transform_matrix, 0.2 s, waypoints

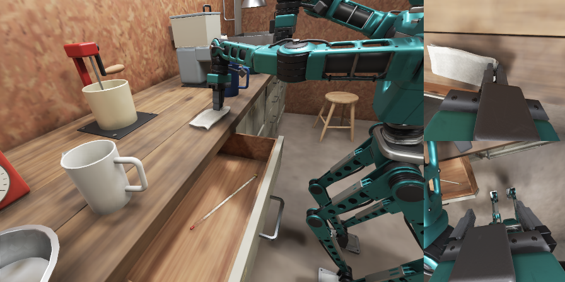R 403 72 338, 0 0 -100, 0 -100 0, 94. L 620 127 175, 4 19 -98, -17 -97 -20, 10. Camera 311 781 462, 40 -75 -52, -90 -43 -8
right matrix: 1.000 0.000 0.001 0.403 0.000 -1.000 0.001 0.072 0.001 -0.001 -1.000 0.338; gripper: 0.094
left matrix: 0.985 -0.170 0.039 0.620 -0.175 -0.966 0.193 0.127 0.005 -0.197 -0.980 0.175; gripper: 0.010

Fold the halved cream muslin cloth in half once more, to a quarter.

right matrix: 1.000 0.000 0.000 0.403 0.000 -1.000 0.001 0.072 0.000 -0.001 -1.000 0.338
left matrix: 0.985 -0.171 0.035 0.620 -0.175 -0.966 0.190 0.126 0.002 -0.193 -0.981 0.172; gripper: 0.000
